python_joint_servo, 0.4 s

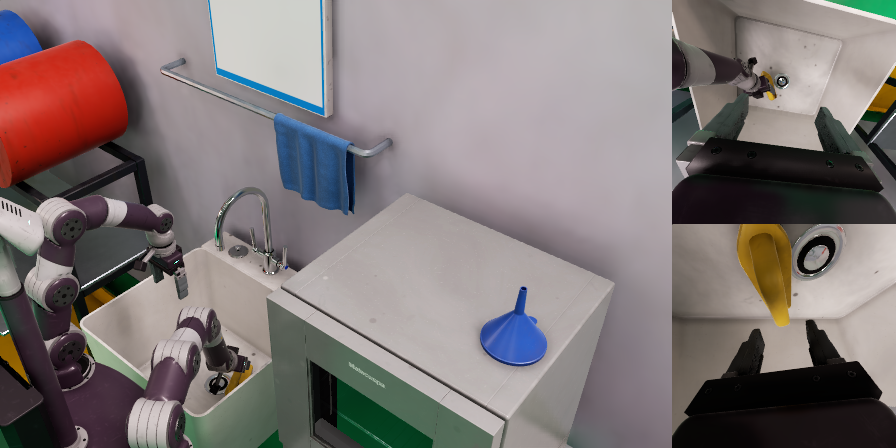R joints -34 80 12 70 1 -23 7, 537 131 672, 54 36 -76, -47 88 8, 60. L joints 0 10 0 115 0 55 0, 395 190 1059, 0 0 -100, 0 100 0, 94. Torso joints 682. Camera -392 -1087 2308, 61 53 -59, 65 -76 -1
right.servo_j([-0.592, 1.404, 0.207, 1.225, 0.012, -0.403, 0.115])
right.gripper.move(0.060)
left.servo_j([-0.001, 0.180, 0.005, 2.000, -0.002, 0.954, 0.002])
left.gripper.move(0.094)
torso.move(0.682)

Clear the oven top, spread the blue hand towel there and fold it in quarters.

right.servo_j([-0.592, 1.337, 0.224, 1.286, 0.012, -0.412, 0.115])
